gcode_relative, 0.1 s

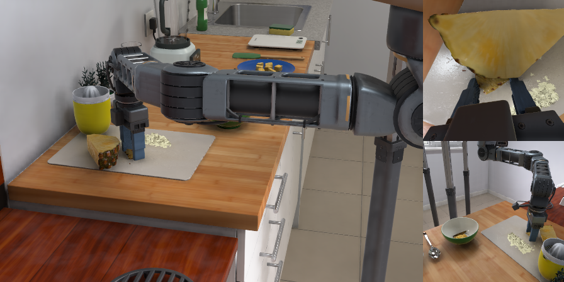R 564 -634 16, 0 0 -100, 2 -100 0, 52. Camera 1098 613 648, -47 -78 -41, -85 52 0

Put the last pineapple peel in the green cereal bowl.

G91 G1 X-0.1 Y0.0 Z4.0 A0.0 B0.0 C0.0 S50.2
